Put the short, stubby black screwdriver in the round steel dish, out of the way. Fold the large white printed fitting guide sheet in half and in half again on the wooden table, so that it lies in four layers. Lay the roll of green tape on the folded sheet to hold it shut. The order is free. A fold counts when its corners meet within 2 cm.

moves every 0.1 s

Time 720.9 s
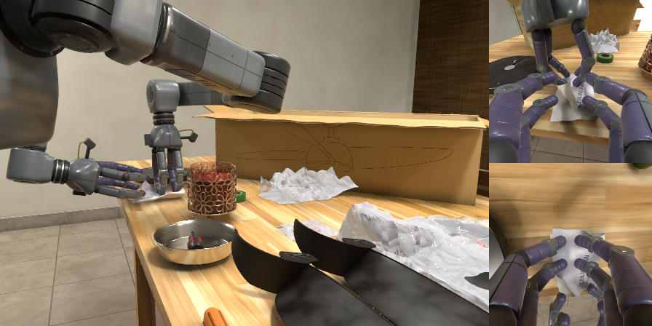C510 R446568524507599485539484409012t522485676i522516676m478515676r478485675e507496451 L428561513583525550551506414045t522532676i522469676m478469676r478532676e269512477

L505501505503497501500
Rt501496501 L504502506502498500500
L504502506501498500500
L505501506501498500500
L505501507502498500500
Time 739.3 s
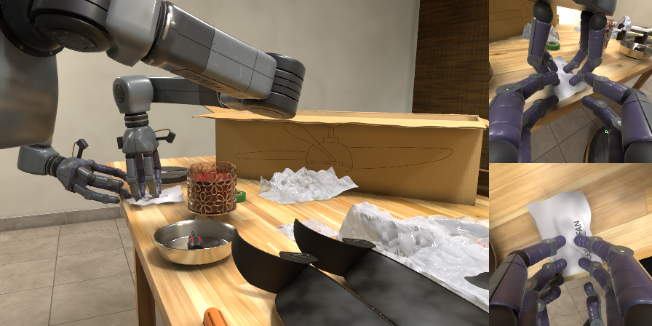C510 R436566509510599504503504400012t522484676i522516676m478523678r478484676e513498442 L418564508594528480481492402040t522529676i522471676m478470676r478529676e266499483

R509486503500504500500m500499500 L498498500
R509485503500504500500m500497499 L496495498m500497501
R509485503500504500500m500495499 L491494495m500499500
R508487502500503500500m500494498 L486495492500499500500m500502499
R505492501m500494498 L483496491500498500500
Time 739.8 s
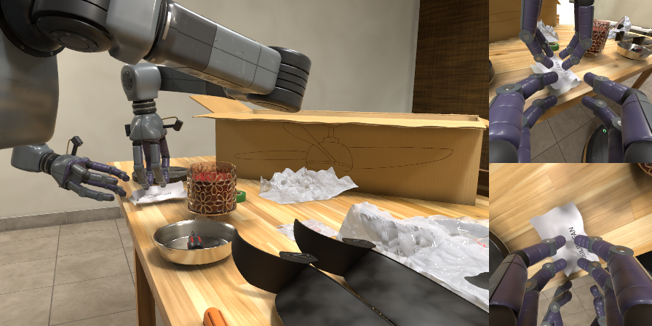C510 R441558510510599504496504400012t522484676i522516676m478520678r478484676e516495440 L414562506594528481482492402040t522529676i522471676m478468676r478529676e263493482

L485497491500498500500
L491498495m500501500
Lm500501500
hold
hold
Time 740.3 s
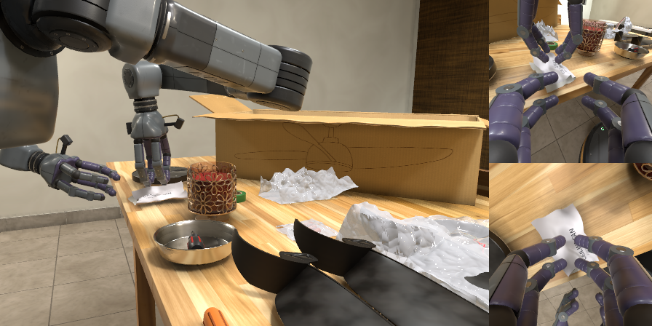C510 R441557511510599504496504400012t522484676i522516676m478516676r478484676e516494440 L410561503594528483484492402040t522529676i522471676m478470676r478529676e261488480

R506499504499496500500 L499501501506501501500t500502500i500498500m500499500r500502500
R513499508499491500500 L497503501512502501500t500503500i500497500m500497500r500503500
R516499510499489501500 L497503501514503502500i500497500
R516499509499489501500 L497503502515503502500t500503500i500496500m500496500r500503500
R515499509499489501500 L497502502515503502500m500498500
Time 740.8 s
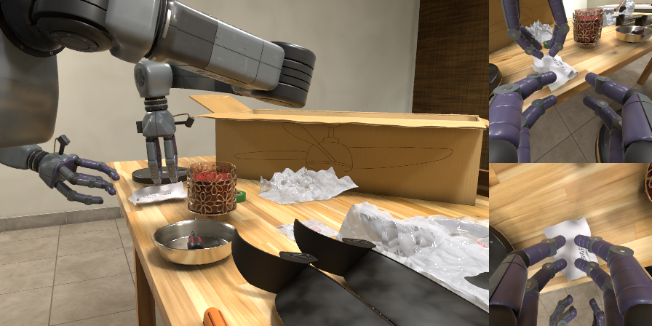C510 R447557514509600503512502401013t522484676i522516676m478516676r478484676e518493438 L409563504593534485480512403046t522533676i522467676m478467676r478532676e260485480

R515500509499489500500 L496503502515502502500t500503500i500497500m500497500r500503500
R516499509499489500500 L496503502515502502500r500503500
R516499509499489501500 L497503501514503502500t500503500i500497500m500497500r500504500
R515499509500489501500 L497502501514503502500
R514500509500490501500 L497502501515503502500t500503500i500497500m500497500r500503500
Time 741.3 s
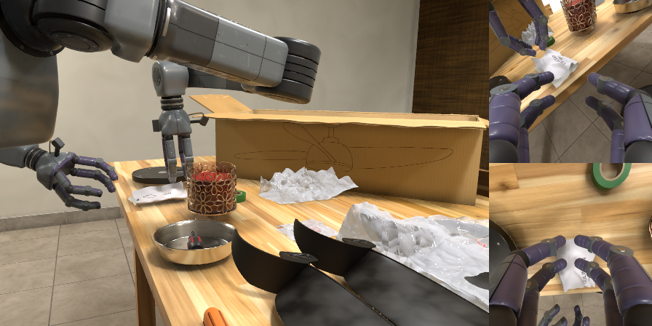C510 R456556520507600503533501405013t522484676i522516676m478516676r478484676e519491436 L407564505591541491474538411054t522537676i522463676m478464676r478537676e259482479

R509506506499494500500 L496503502515502502500
R503514503500498500500 L496504501514502501500t500503500i500497500m500497500r500503500
R500517502 L496504501514503501500m500497500
R500516502 L497503501514503502500t500503500i500496500m500496500r500503500
R500511501 L497502502514502502500
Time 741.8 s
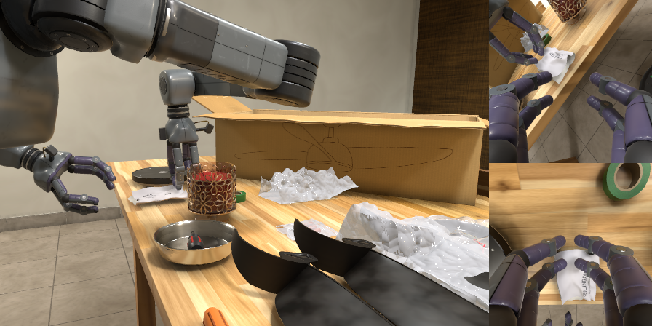C510 R458563522506600503538501407013t522484676i522516676m478516676r478484676e519493436 L405566506589545498468560426061t522540676i522460676m478460676r478540676e259479478

R500506501 L497502502514502502500t500502500r500503500
R500503501 L498502501510501501500t500503500i500498500m500498500r500503500
R500502500 L498502501505500500500
L498501501503500501500
R500501500 L499501500503500501500i500499500
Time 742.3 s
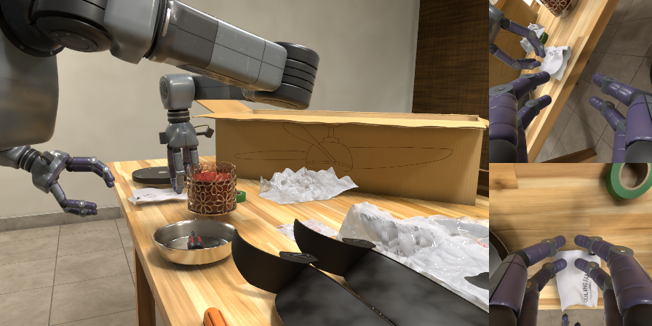C510 R458565522506600503538501407013t522484676i522516676m478516676r478484676e519494436 L404567507588547503465570438067t522544676i522457676m478457676r478543676e258478478

L500500499503500500500
R500501500 L499500501503500500500
L499501504503500500500
R500501500 L499502503503500501500e500503497
Re500497502 L499501501503500501500e499505495
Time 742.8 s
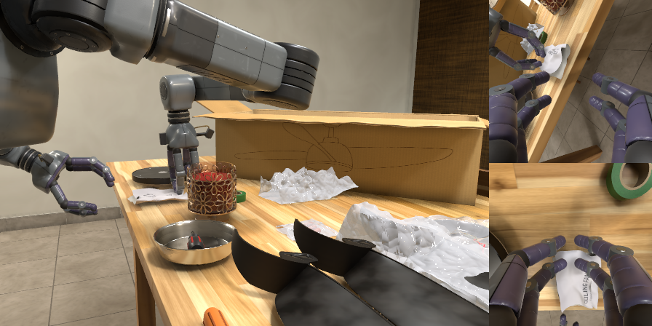C510 R458566522506600503538501407013t522484676i522516676m478516676r478484676e519494436 L403568508588548505464573442068t522544676i522457676m478457676r478543676e258478477

R499501500 L499500498503500500500t500501500i500498500m500498500r500501500e497506494
R500501500 L501499496504501500500e497510490
R500502500 L502500497506501500500e497515488
R500502500 L501501500507500500500r500501500
R500502500 L500502501508500500500
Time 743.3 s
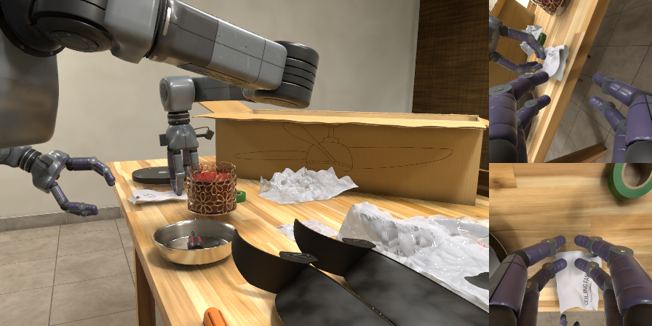C510 R458567522506600503538501407013t522484676i522516676m478516676r478484676e519493436 L404568508588548506462576447070t522544676i522455676m478455676r478544676e257482474

R500502500 L500502501508500501500t500502500i500499500m500498500r500502500
R500503501 L501502502509500501500
R500504501 L503501503511500501500t500502500i500498500m500498500r500503500
R500504500 L504502503512500502500i500498500r500502500e499526477
R500503500 L504502503513500502500t500502500i500497500m500498500r500503500e501525479
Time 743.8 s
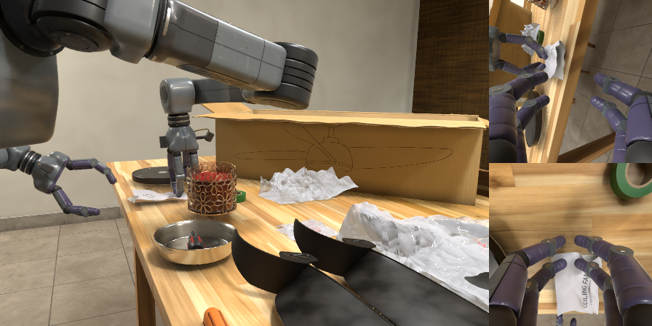C510 R458568523506600503538501407013t522484676i522516676m478515676r478484676e518494437 L405569509586548515460584463073t522546676i522454676m478454676r478547676e256494463

R500503500 L504503503513500502500m500498500r500502500e502525478
L504503502512501502500t500503500i500497500m500497500r500503500e503524478
Rr500501500 L504502502512501503500r500502500e504522479
L503502503511500503500e505520481
L502501502507500502500
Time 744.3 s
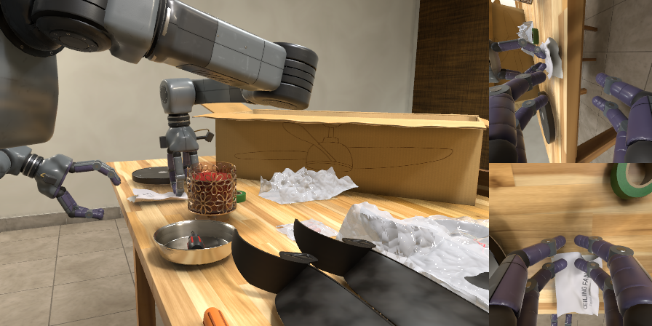C510 R458568523506600503538501407013t522484676i522516676m478516676r478484676e518494437 L407570511584548526455588484080t522549676i522451676m478451676r478549676e257506452

hold
hold
hold
R500497500 L502499500502499495500
R500492500 L503498499504499490500
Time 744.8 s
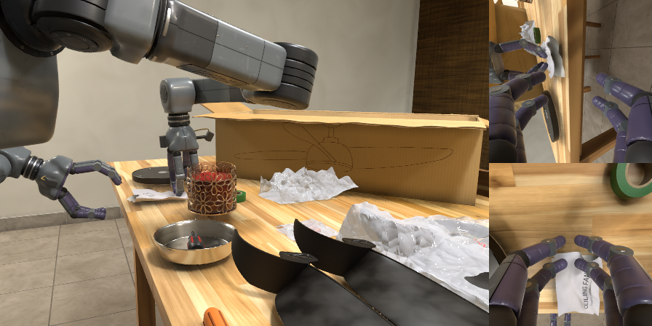C510 R458567523506600503538501407013t522484676i522516676m478515676r478485676e518494437 L407570511586543528459590487080t522550676i522451676m478451676r478549676e258509449

R498487499500499500500 L502498499504499488500
R495486498r500499500 L503497499504499487500
R493486498499499501500 L503498499504499488500
R493487498499499501500 L503498499504499488500
R490491497499499501500 L504498499504499488500
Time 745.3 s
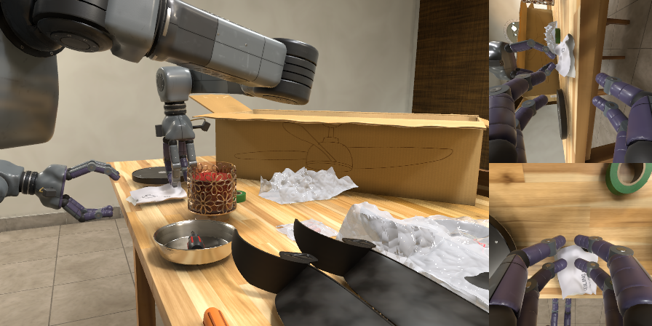C510 R455560522505600502540500408013t522484676i522516676m478515676r478484676e518492437 L409568511593520532481598494080t522550676i522451676m478451676r478549676e262517437

R485496495 L504498499504499488500
R483497494500499501500 L503498499504499488500
R485497494500499501500 L503498500504500488500
R491498497 L502499499502500493500
L501499500
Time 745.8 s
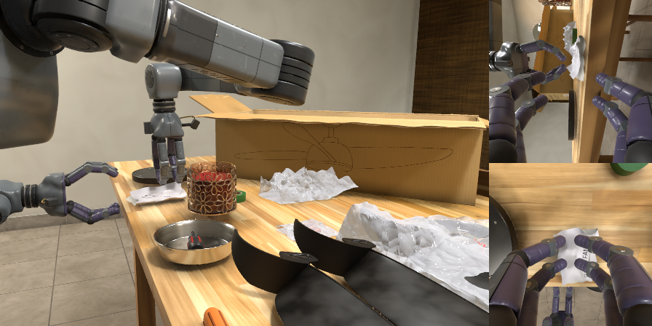C510 R448558519504600502541501409013t522484676i522516676m478515676r478484676e517492439 L411566511594501534499600500080t522550676i522451676m478451676r478549676e267524432

hold
hold
hold
R499496497500496500500
R497494495500492500500
R495499495500493500500
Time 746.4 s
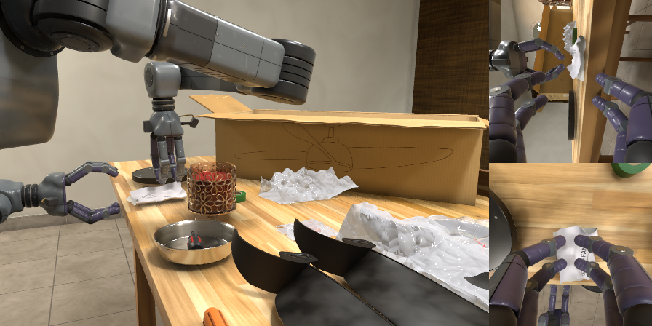C510 R447557518503600503546501411013t522484676i522516676m478515676r478484676e517491439 L411566511594501534499600500080t522550676i522451676m478451676r478549676e267524432

R495507496499495500500
R497511498
R499511501500499500500
R500510502
R500510501
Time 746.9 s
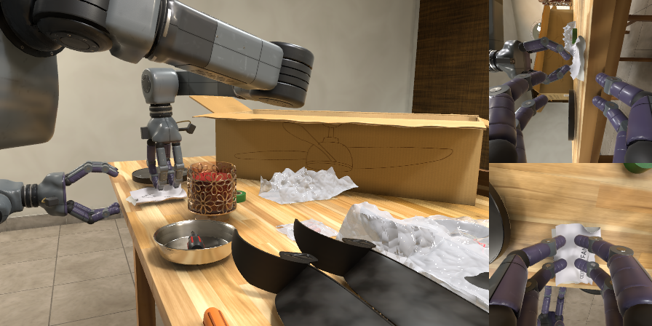C510 R446562518503600502550500414013t522484676i522516676m478515676r478484676e517493440 L411566511594501534499600500080t522550676i522451676m478451676r478549676e267524432

R499510501
R499510501
R500510501
R500509502
R500507502
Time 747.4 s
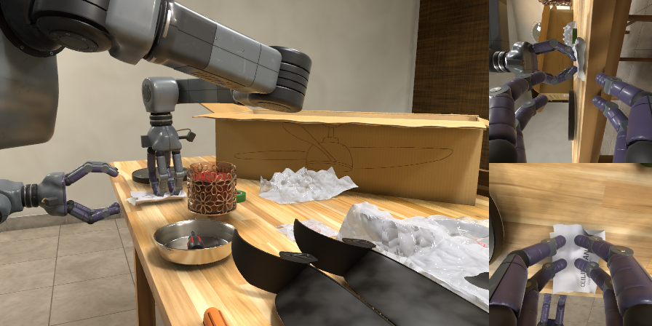C510 R445568518503600502550500414013t522484676i522516676m478515676r478484676e516495440 L411566511594501534499600500080t522550676i522451676m478451676r478549676e267524432

R500504501
hold
hold
Ri500500499
Rt500501500
Rr500499501
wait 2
R495503499500501500500 L499500500501500499500
R488502499500503500500r500499501 L499501500501500498500
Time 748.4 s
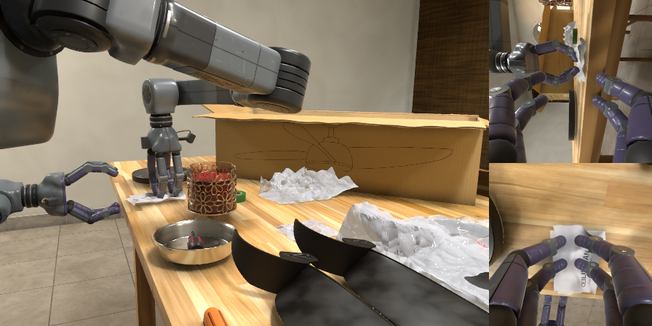C510 R445568519503600502550500413012t522485676i522516675m478515676r478485676e515496440 L411566511594500534500600500080t522550676i522451676m478451676r478549676e267524432

R482502500500504500500 L499501500501500497500
R480502500500505500500 L499500500501500497500
R480502499500505500500t500499500 L498501499501500498500
R480503499500504500500 L498500499501500497500
R480503499500504500500 L499500500500500497500
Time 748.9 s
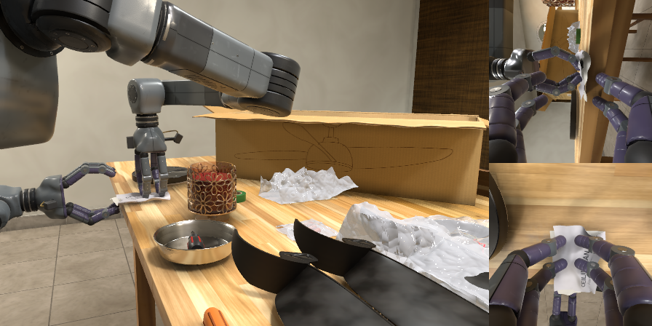C510 R435568519503600502542501409012t522484676i522516675m478516676r478485676e511497446 L410566510594495534505600502080t522550676i522451676m478451676r478549676e268525432

R481503499500505499500 L499500500500500497500
R482502499500505499500 L499501500501500498500
R485503499500504500500
R490503499500504500500
R496503498500505500500r500498501
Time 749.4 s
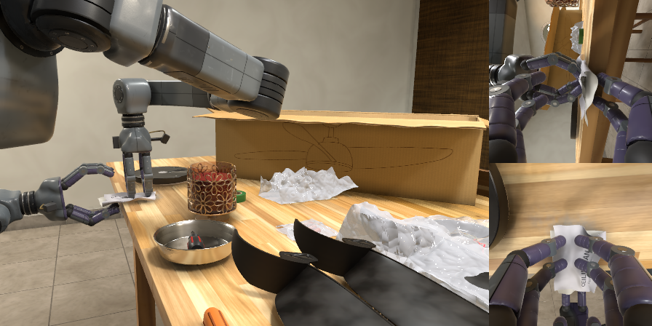C510 R427568518503600502534500406013t522484676i522516675m478515676r478485676e506499450 L410566510594492534508600503080t522550676i522451676m478451676r478549676e269526432

R499503498500505500500
R501503498500504500500m500501500
R501503499500503500500
Rm500501500
hold
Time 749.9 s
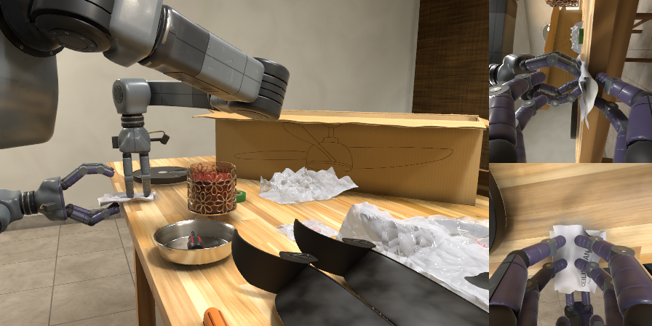C510 R426568518503600502528501404013t522484676i522516675m478516676r478485676e507500449 L410566510594492534508600503080t522550676i522451676m478451676r478549676e269526432

R500502499
L500500500
Rr500498500
hold
L499498499
Rm500501501 L498495498
Rt500501500i500500501 L497493498
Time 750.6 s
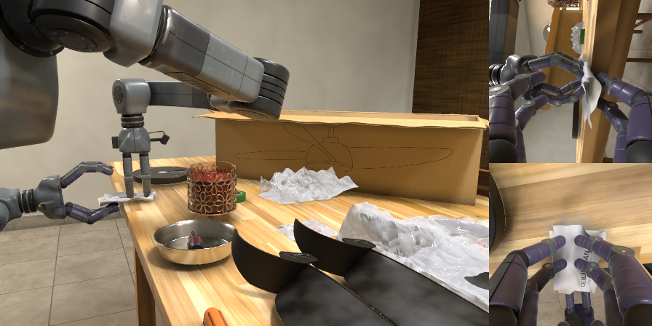C510 R426568518503600502528501404013t522484676i522516675m478515675r478484676e507500449 L409564510594492534508600503080t522550676i522451676m478451676r478549676e268525431

Rr500499501 L497492499
L498490500500500499500
L499490500
L500491500501500499500
L501490500
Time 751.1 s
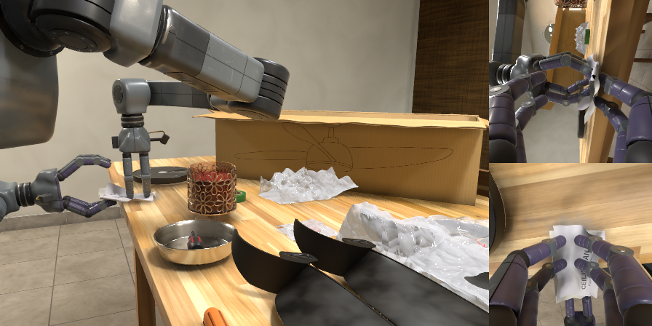C510 R426568518503600502528501404012t522485676i522516676m478515676r478484676e507500450 L408559510594491534509600504081t522550676i522451676m478451676r478550676e266522431

L502490500500500499500
L503492501500500498500
Rm500501501 L503493502r500499500
L504493502t500499501
L503495501t500498501
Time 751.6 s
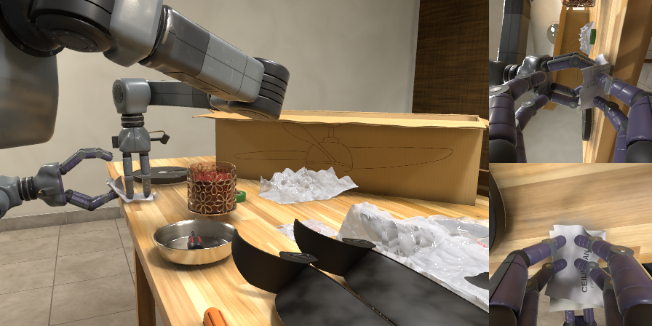C510 R426568518503600502528501404012t522485676i522516676m478515676r478484676e507499449 L410555510594489534510599504081t522550676i522451676m478451676r478551676e266523431

hold
Lr500498500
Rt500499500i500500499m500502501
Rr500500501
Lt500499499
hold
Lt500500499
R501501499m500502501
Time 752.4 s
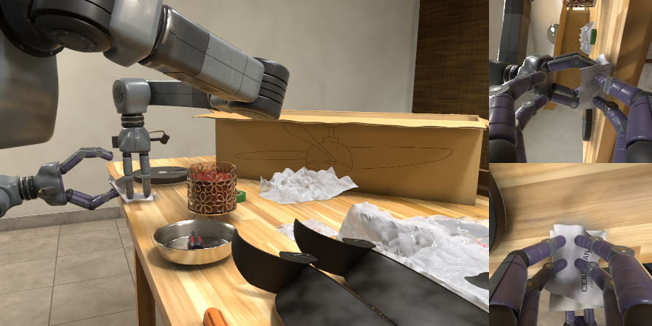C510 R426568518503600502528501404013t522484676i522516675m478515676r478485676e507499450 L410555510594489534510599504079t522549676i522451676m478451676r478550676e266523431

R502495499r500499500 L501499500
R503490500500500499500i500500501
R505486500 L500500500t500501500r500501500
R507485500500500499500m500499500
R507486501500500499500t500501500m500499499r500501499
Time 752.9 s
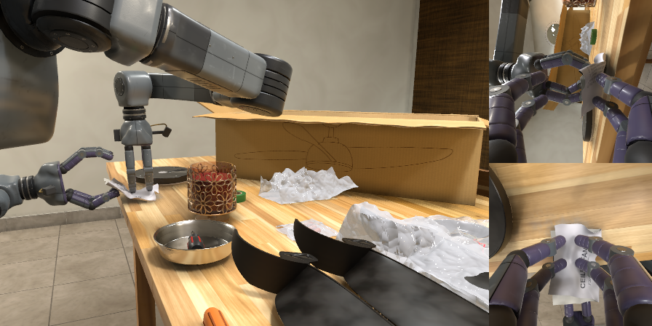C510 R429563518504600502528501404013t522484676i522516676m478517677r478484676e508497449 L410555510594489534510599504080t522549675i522451676m478451676r478549676e266523431

R508488502500500498500
R511491503
R514494503500500499500
R515496504
R513496504500500499500
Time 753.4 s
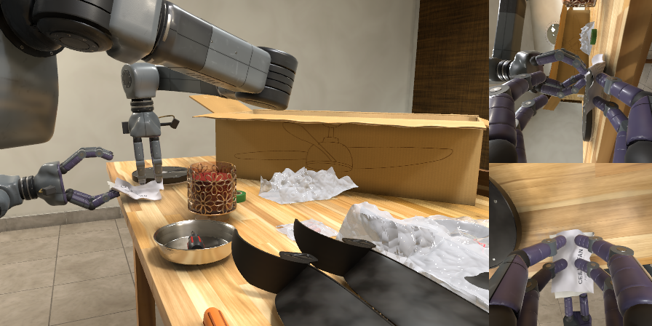C510 R435558519506600502528500404012t522485676i522516676m478516676r478485676e510494448 L410555510594489534510599504080t522550675i522451676m478451676r478550676e266523431

R507497502
hold
R500500500
hold
hold
R495500498502501495500
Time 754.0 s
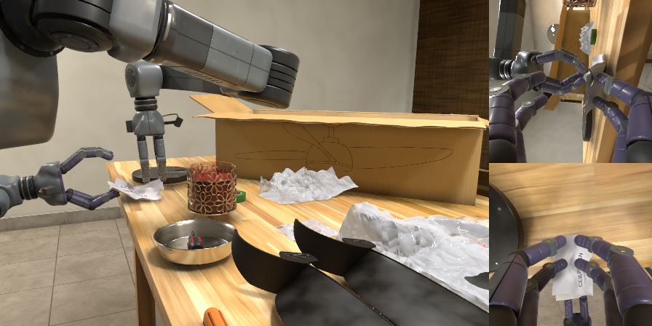C510 R437557520507600502528500404012t522485676i522516676m478516676r478485675e511494447 L410555510594489534510599504080t522550675i522451676m478451676r478550676e266523431

R490500496503501491500
R488500496503501489500
R489501497503501489500
R493507499
R497512501
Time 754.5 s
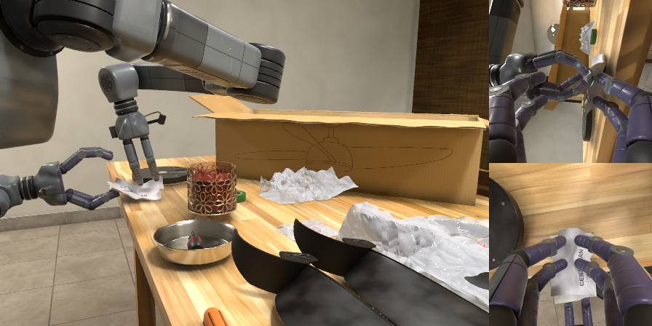C510 R433558519523597507527501404012t522485676i522516676m478516676r478485675e505492454 L410555510594489534511599504080t522550675i522451676m478451676r478550676e266523431

R500515502500500500500
R500514503
R499512502500500502500
R500509501499500503500
R502508501499500504500
